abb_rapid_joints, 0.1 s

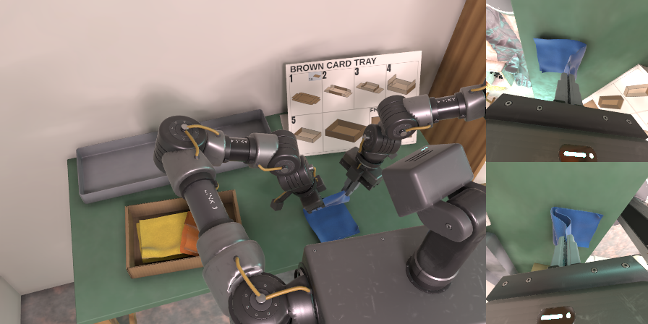R joints 95 21 -109 107 -57 2 55, 477 -75 106, -3 27 -96, -86 -49 -11, 4. L joints 94 19 -109 118 -49 -15 98, 453 22 115, 14 -40 -91, 99 12 10, 2. Torso joints 799. Base. Camera -204 322 1203, 60 -9 -79, -18 -98 -2
T_ROB_R: MoveAbsJ [94.6,21.2,-109.0,107.1,-56.6,1.9,54.8], vmax, fine, tool0;
T_ROB_R: g_MoveTo 3.7;
T_ROB_L: MoveAbsJ [93.8,19.3,-109.3,117.7,-49.1,-15.4,98.3], vmax, fine, tool0;
T_ROB_L: g_MoveTo 1.9;
Set_torso [798.8];
Set_base [0.0,0.0,0.0];

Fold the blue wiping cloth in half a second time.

T_ROB_R: MoveAbsJ [93.4,19.9,-110.4,113.0,-58.3,-8.9,63.8], vmax, fine, tool0;
T_ROB_R: g_MoveTo 5.5;
T_ROB_L: MoveAbsJ [91.8,17.5,-110.7,120.4,-49.5,-21.8,99.2], vmax, fine, tool0;
T_ROB_L: g_MoveTo 0.2;
